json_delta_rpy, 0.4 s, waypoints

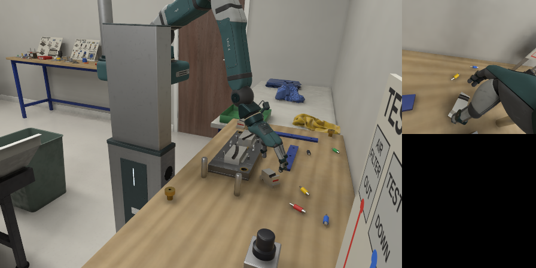R -106 -545 83, 21 -16 -96, -63 -78 0, 83, tips 15 -2 125, 21 95 126, 4 96 126. Base. Camera -961 -669 490, 85 39 -36, 43 -90 4

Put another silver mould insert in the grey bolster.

{"arm": {"position": {"x": -1.9, "y": 0.4, "z": -45.6}, "rotation": {"roll": -0.1, "pitch": 0.2, "yaw": -0.2}, "grip": 0.77, "thumb": {"thumb_x": 0.0, "thumb_y": 6.7, "thumb_z": 0.6}, "index": {"index_x": 0.0, "index_y": -3.5, "index_z": 0.5}, "middle": {"middle_x": 0.0, "middle_y": -2.5, "middle_z": 0.0}}, "base": {"forward": -0.1, "left": 0.0, "turn_left": 0.0}}
